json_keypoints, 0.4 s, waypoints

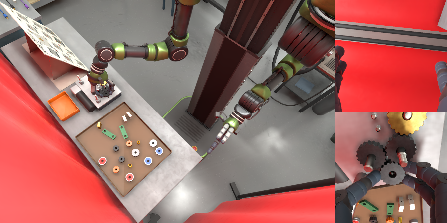R 458 -361 915, 6 22 -97, -97 24 0, 30, tips 0 -23 145, 12 24 146, -12 23 147. L 359 215 1071, 100 0 7, 7 0 -100, 126, tips 0 75 145, 12 -74 147, -12 -74 147. Base. Camera 694 193 1857, -36 -24 -90, -67 74 7
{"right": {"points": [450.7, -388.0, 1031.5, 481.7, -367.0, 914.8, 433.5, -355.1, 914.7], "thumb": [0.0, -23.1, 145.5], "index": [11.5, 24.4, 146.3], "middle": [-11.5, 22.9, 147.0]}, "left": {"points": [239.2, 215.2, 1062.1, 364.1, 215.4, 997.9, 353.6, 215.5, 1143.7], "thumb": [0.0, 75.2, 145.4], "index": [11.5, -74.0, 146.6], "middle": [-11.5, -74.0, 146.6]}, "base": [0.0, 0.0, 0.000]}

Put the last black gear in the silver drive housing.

{"right": {"points": [450.5, -388.0, 1041.5, 474.0, -365.0, 924.8, 441.2, -357.1, 924.7], "thumb": [0.0, -14.6, 142.7], "index": [11.5, 17.5, 144.3], "middle": [-11.5, 15.2, 144.2]}, "left": {"points": [240.1, 214.8, 1063.1, 364.5, 214.8, 997.8, 355.2, 214.8, 1143.6], "index": [11.5, -74.1, 146.5], "middle": [-11.5, -74.1, 146.5]}, "base": [0.1, -0.2, 0.000]}
